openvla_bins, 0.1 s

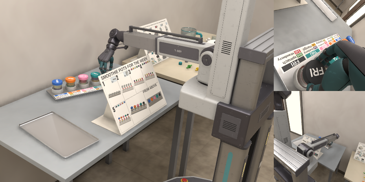R -186 -123 2141, -6 90 44, -52 34 -78, 51, tips 16 13 122, 24 80 123, 7 79 123, -7 29 64, -17 31 56. Base. Camera 914, 6 -90 -44

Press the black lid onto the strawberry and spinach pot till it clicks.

127 129 128 128 128 128 100 128 128 128 128 128 128 128 128 128 128 128 128 128 128 128 128 128 128
